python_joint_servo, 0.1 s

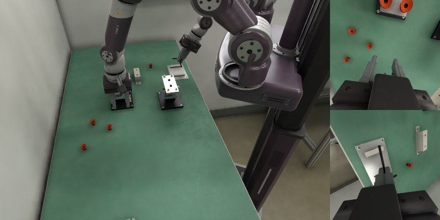R joints 30 32 59 96 -55 -34 -93, 371 -248 891, 43 28 -86, 78 36 51, 4. L joints 4 45 18 95 0 22 -64, 464 219 947, 0 0 -100, -86 -51 0, 40. Torso joints 833. Base. Camera 74 808 1554, 25 -69 -68, -94 -34 -1
right.servo_j([0.521, 0.551, 1.027, 1.676, -0.952, -0.602, -1.626])
right.gripper.move(0.004)
left.servo_j([0.074, 0.785, 0.318, 1.655, 0.000, 0.379, -1.114])
left.gripper.move(0.040)
torso.move(0.833)
base.move(0.000, 0.000, 0.000)

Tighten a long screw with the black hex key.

right.servo_j([0.507, 0.551, 0.943, 1.768, -1.042, -0.642, -1.405])
right.gripper.move(0.000)
left.servo_j([0.074, 0.786, 0.318, 1.654, 0.001, 0.379, -1.115])
